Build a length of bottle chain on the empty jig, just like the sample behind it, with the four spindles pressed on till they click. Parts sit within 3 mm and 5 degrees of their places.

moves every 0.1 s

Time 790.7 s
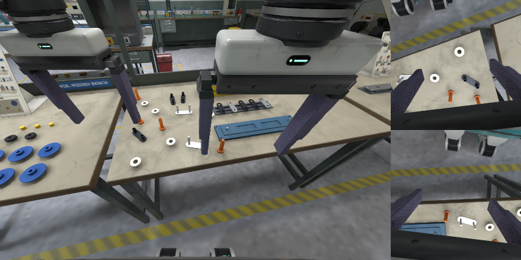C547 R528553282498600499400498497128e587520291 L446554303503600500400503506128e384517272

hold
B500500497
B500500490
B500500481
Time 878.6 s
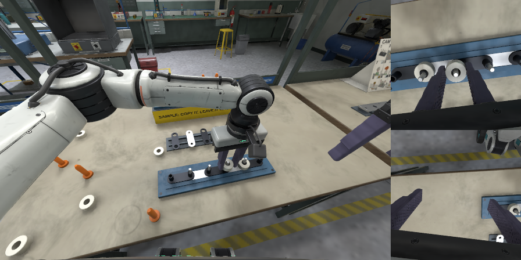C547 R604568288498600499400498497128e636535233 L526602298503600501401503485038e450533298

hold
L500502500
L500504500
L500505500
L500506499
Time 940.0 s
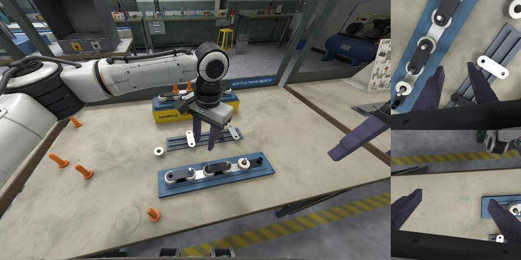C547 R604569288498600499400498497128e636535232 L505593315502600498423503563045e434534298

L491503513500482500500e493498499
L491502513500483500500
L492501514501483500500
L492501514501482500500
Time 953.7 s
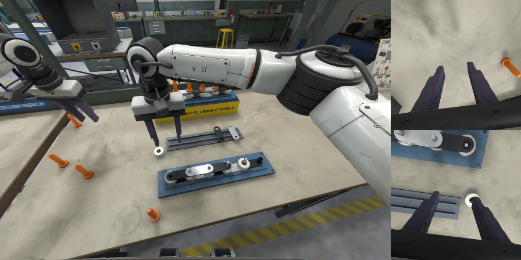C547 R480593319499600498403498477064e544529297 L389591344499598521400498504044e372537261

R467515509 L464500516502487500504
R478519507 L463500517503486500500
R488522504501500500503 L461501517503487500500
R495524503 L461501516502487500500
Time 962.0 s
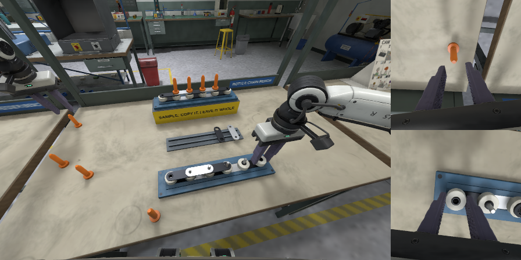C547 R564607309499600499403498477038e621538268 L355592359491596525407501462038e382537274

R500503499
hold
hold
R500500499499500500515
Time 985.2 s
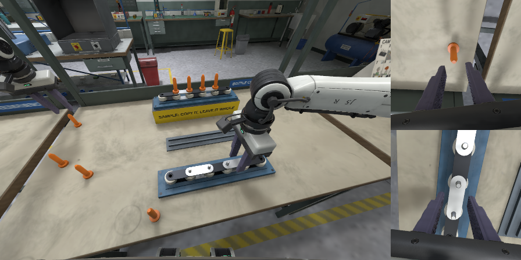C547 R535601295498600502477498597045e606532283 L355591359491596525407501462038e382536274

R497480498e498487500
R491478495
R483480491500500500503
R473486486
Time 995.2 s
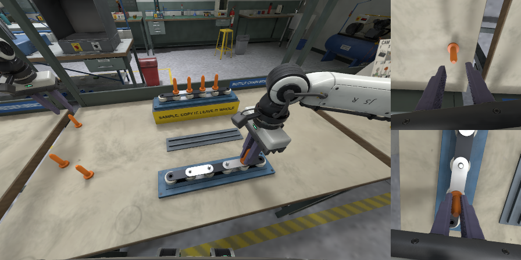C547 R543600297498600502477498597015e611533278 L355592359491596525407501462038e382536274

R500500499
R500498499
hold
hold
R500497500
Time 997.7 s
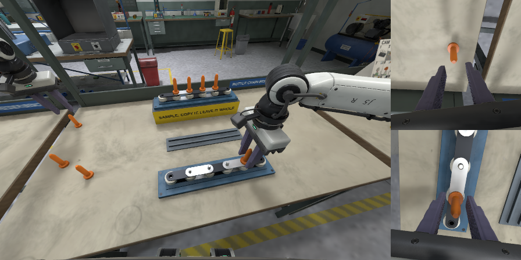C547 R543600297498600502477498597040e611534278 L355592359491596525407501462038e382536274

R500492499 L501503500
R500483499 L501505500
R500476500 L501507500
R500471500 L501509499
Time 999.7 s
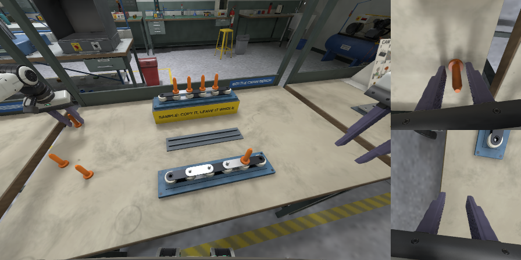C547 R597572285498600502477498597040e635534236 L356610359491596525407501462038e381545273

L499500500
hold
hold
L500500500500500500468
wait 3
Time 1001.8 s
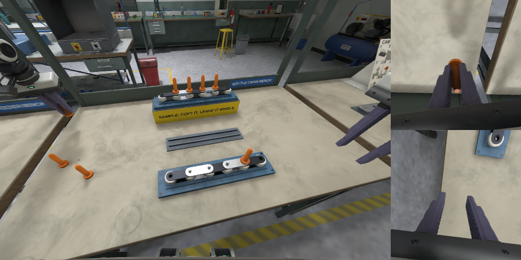C547 R597572285498600502477498597040e635534235 L360591357492596526406501466015e379538271

L532486488499510500500e488494483
L542494485499512499500e487496481
L547499483500514499500
L550500482500515499500
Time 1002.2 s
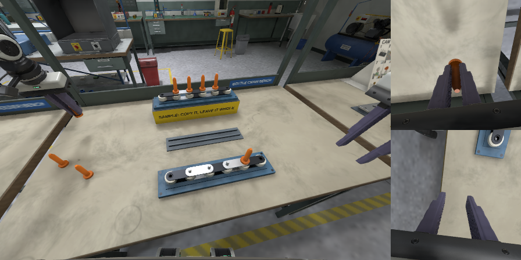C547 R597571285498600502477498597040e635534236 L378588350496596527401500485015e373537263

L551499483499516499500
L552498484499516499500
L552499484499515499500
L551499483499515499500
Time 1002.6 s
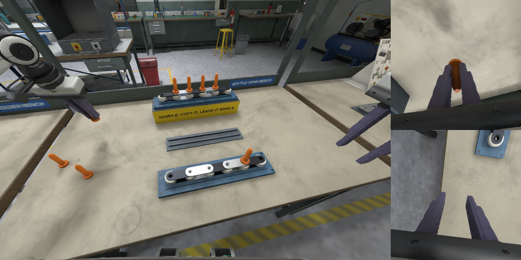C547 R597571285498600502477498597040e635534236 L400587343503596527400501508015e371538260

L551499482499515499500e501497501
L551499482499515499500
L551499482500516499500
L551500482500516499500
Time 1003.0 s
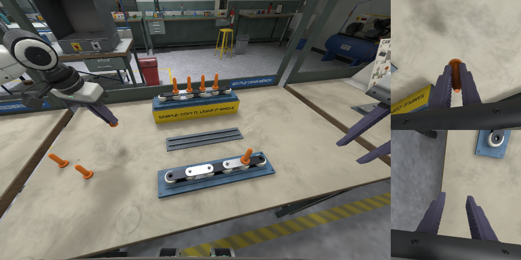C547 R597571285498600502477498597040e635534236 L421587335509596525405501531015e372537261

L549500483500515499500
L549499483499515500500
L549499483499515500500e512496517
L550499484500515500500e515495519
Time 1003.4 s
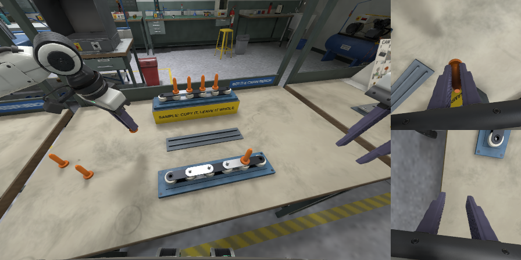C547 R597572285498600502477498597040e635534235 L442587327514596522414501552015e377537268

R500500500 L550498484500515499500e517497520
L550498483500516499500e519498521
L550499482500516499500e522497522
L549500481500515500500
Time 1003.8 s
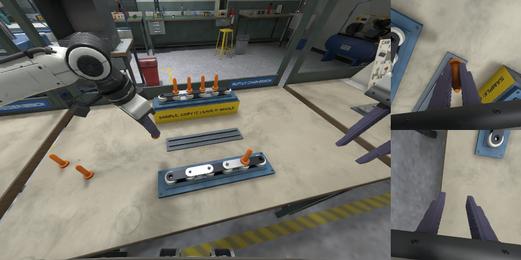C547 R597572285498600502477498597040e635534236 L464587320519596518429501571015e385535278

L549499482500515500500
L549498484500515499500
L550499484499515499500
L551499483499515499500
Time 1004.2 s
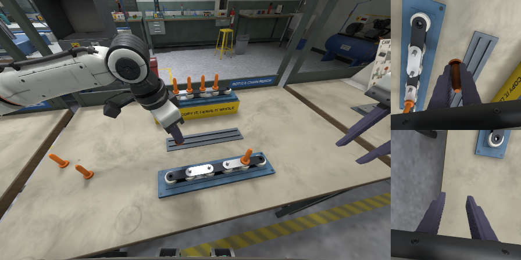C547 R597572285498600502477498597040e635534236 L486586313523597512447502585015e399535288

L551499484500515499500e540495519
L550500484501515499500
L549500483501515499500
L547500481500515500500
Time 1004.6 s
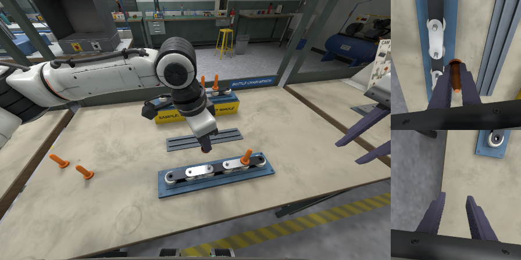C547 R597572285498600502477498597040e635534235 L507586306525596507468501595015e417534296

L543500483500514500500
L537501486500512499500
L527505490500508499500
L517509493500505499500
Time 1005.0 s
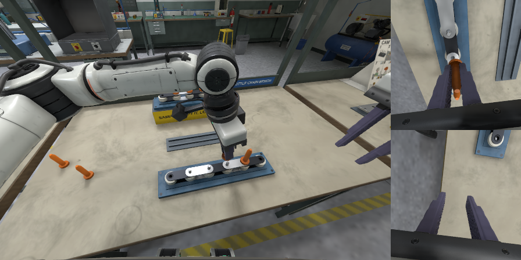C547 R597572285498600502477498597040e635534235 L522588301526597503484502599015e432535298

L508511496500503499500
L503511498
L501509499e500501500
L500506499
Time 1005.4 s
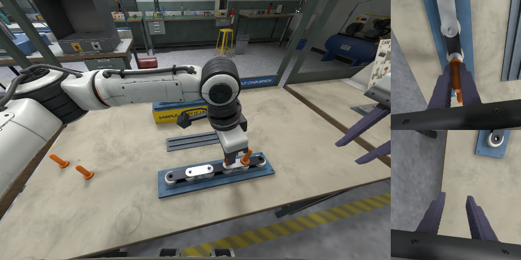C547 R597572285498600502477498597040e635534235 L523592300527596502485502599015e434537299

L500502500
L500501501
L500501501
hold
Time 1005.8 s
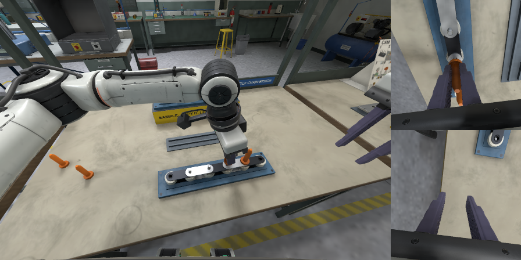C547 R597572285498600502477498597040e635534235 L523593300527596502485502599015e434537299

hold
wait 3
L499502500
L499503500
L499504500
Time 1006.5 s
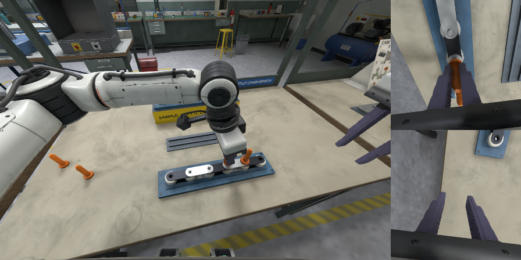C547 R597572285498600502477498597040e635534235 L523594300527596502485502599015e433537299

L500505500
L500505500
L500504499
hold
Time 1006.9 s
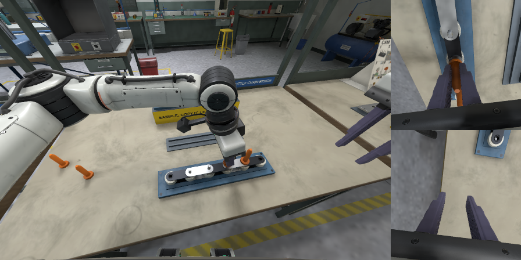C547 R597572285498600502477498597040e635534235 L523595300527596502485502599015e433538299

L500501500
hold
hold
L500502500
L499504500
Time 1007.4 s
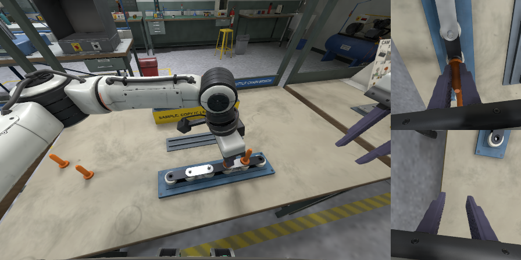C547 R597572285498600502477498597040e635534235 L523596300527596502485502599015e433539299

L500505500
L500505500
L500504500
L500503500
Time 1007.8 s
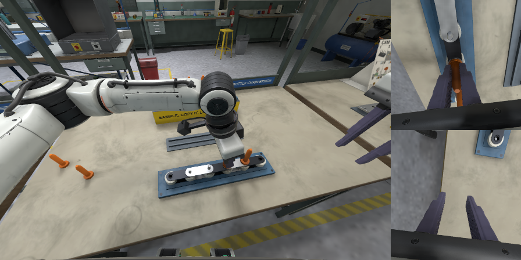C547 R597572285498600502477498597040e635534235 L523598300527596502485502599015e433540299

L500504500
L500504500
L500505500500500500500
L500506500
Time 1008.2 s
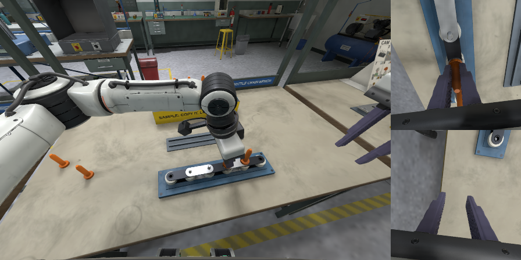C547 R597572285498600502477498597040e635534236 L523598300526596503485501599015e434540299

L500507500
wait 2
L500505500
L501504500
L501503500
L501501500
L501500500
L500498500
L500496500
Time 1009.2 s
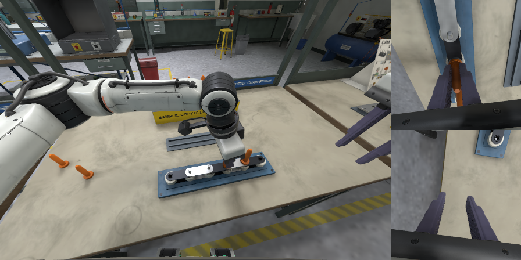C547 R597572285498600502477498597040e635534235 L523598300526596503485501599015e434539299

L500495500
hold
hold
hold
L500498500
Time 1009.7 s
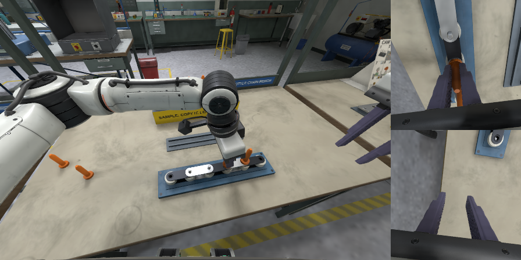C547 R597572285498600502477498597040e635534235 L523597300526597502485502599015e434539299

L500500500
L500501500
L500502500
hold
hold
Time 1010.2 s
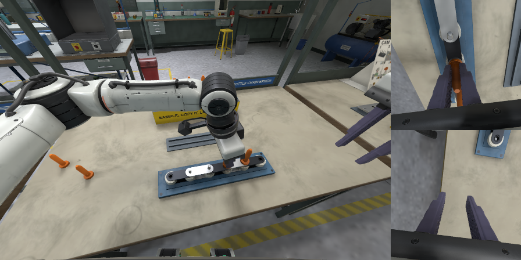C547 R597572285498600502477498597040e635534235 L523598300526596503485501599015e434540299

L500502500500500500525
hold
hold
hold
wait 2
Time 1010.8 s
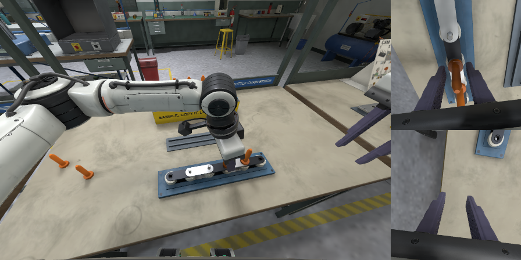C547 R597572285498600502477498597040e635534235 L523598300526596503485501599040e434540299

L500500500
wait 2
L498497500
L496494499
L493487498
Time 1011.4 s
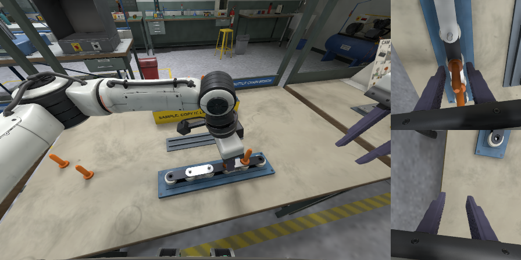C547 R597572285498600502477498597040e635534235 L522597300526596503486501599040e433539299

L489481498
L482479497
L476480495500499500500
L467484497499497500500
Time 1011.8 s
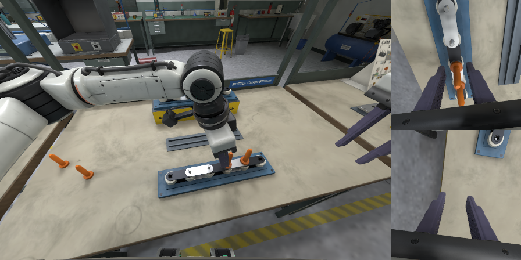C547 R597572285498600502477498597040e635534235 L515588299527596503485501599040e426535298

L460489499498495501500e464493491
L454495502498493502500e460494488
L452499503498490502500
L450502503498488502500
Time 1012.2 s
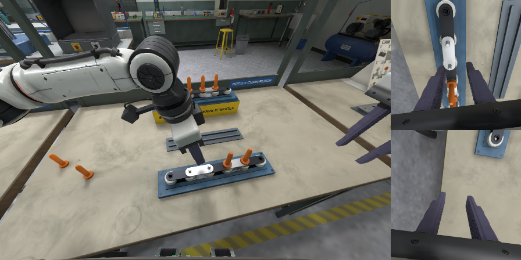C547 R597572285498600502477498597040e635534235 L495585299525597504474503596040e408534292

L450504502497487503500
L449503503497487503500
L449502504497487503503
L448503503497487503500
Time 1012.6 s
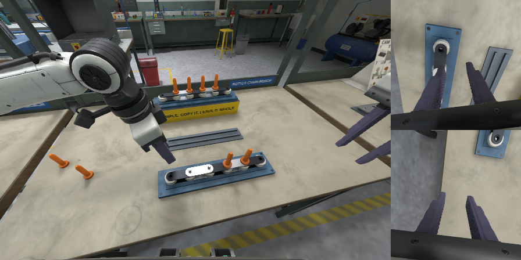C547 R597572285498600502477498597040e635534235 L473586300521598505455505589040e390536282

L448503502498487503500
L447504502498487503500
L447504502497487503500e470500464
L447503503497487503496
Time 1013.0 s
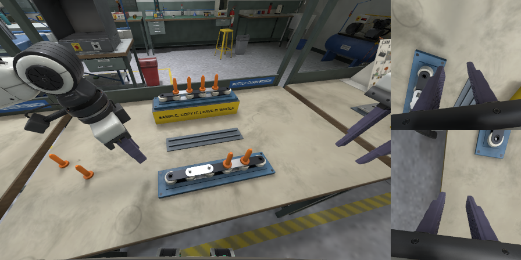C547 R597572285498600502477498597040e635534235 L450588300517598505438507578043e375537266

L447502504498487503500
L448504503498487503500
L448504503498487503505
L447504503498487503500
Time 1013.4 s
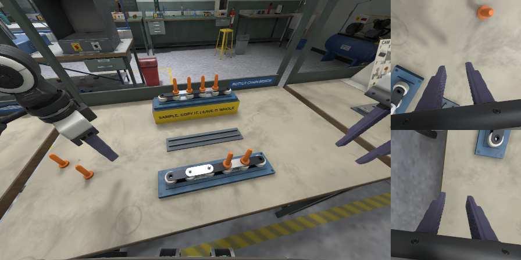C547 R597572285498600502477498597040e635534235 L427589301512599505423507564038e367538251

L446503503498487503500
L447503504497487503500
L450503505497487503500
L450502506498487503500
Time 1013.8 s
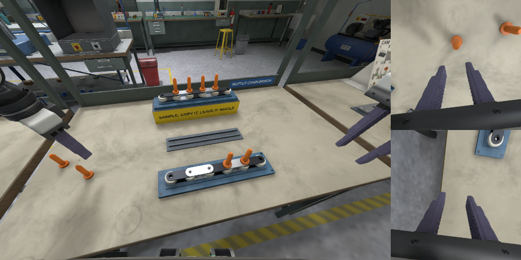C547 R597572285498600502477498597040e635534235 L405590303508600503412506547038e363539240

L449501505498487503500
L449501505498488503500
L451503505498488503500
L459507503499490502500
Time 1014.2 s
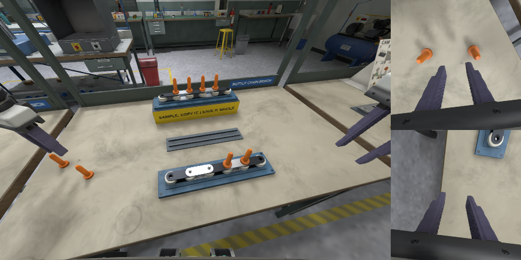C547 R597572285498600502477498597040e635534235 L383591305505600500405505529038e362539236

L469512502499492502500
L482518501
L492523501500498501500
L496525501
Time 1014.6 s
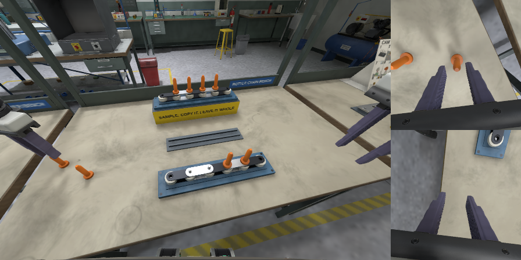C547 R597572285498600502477498597040e635534235 L374598305504600499402504522038e362540234

L499525500
L500523500
L500520500
L500514500
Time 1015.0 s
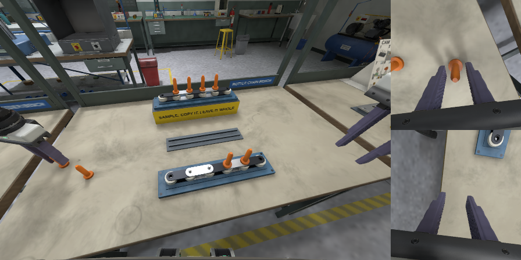C547 R597572285498600502477498597040e635534235 L374609306503600500402503521038e362541234

L500509500
L500504500
hold
hold
L500500500500500500468
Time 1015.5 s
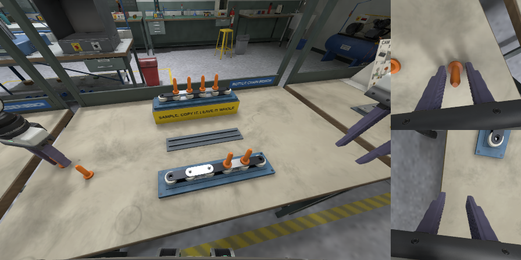C547 R597572285498600502477498597040e635534235 L374611305503600500402503521038e362542234

hold
hold
hold
hold
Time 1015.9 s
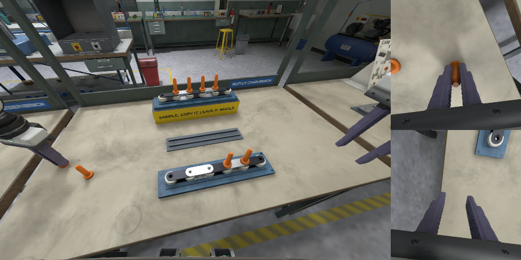C547 R597572285498600502477498597040e635534235 L374611305503600500402503521015e362542234

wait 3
L500496500
L500490499
L499481498
L499474498
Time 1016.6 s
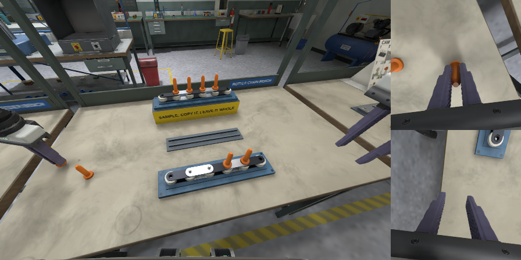C547 R597572285498600502477498597040e635534235 L373607305503600500402503521015e362541233

L500468499
L501465499
L507466499500502500500
L515471499500504500500
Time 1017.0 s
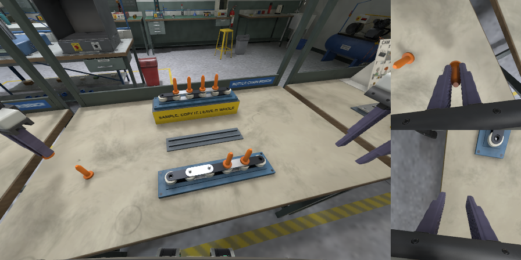C547 R597572285498600502477498597040e635534235 L375592304503600500403503523015e362540234

L526480498499506500500
Re499500500 L536488498499509500500e502496511
L544495498500511500500e504495513
L549498498500512500500
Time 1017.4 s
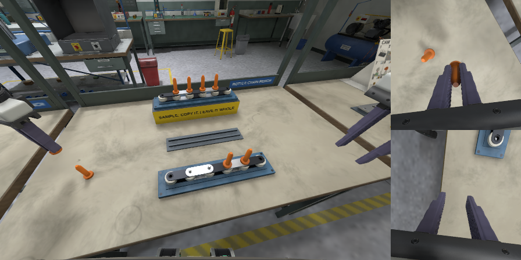C547 R597572285498600502477498597040e635534235 L389585304502600500406502535015e363538238

L550501498499513499500
L549501498500513499500
L549499497500513499500
L550497496500513499500e511495527
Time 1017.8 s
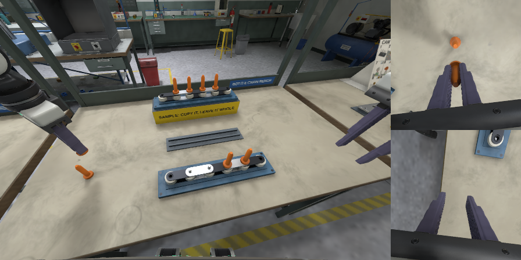C547 R597572285498600502477498597040e635534236 L411585303502600499415502553015e366538248

L553498496500513499500e514494531
L555499495500513499500e518496535
L553500496499513499500e521496536
L550500497500513499500
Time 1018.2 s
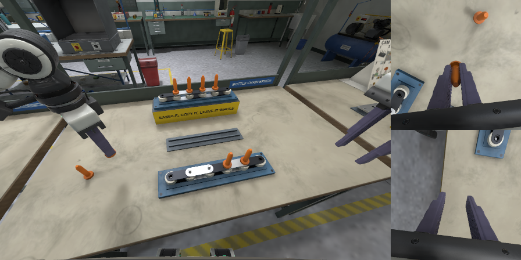C547 R597572285498600502477498597040e635534235 L434585301502600498427503569015e373535264

L550500497500513499500
L551499496500513499500
L552499495500513500500
L553499495500513500500
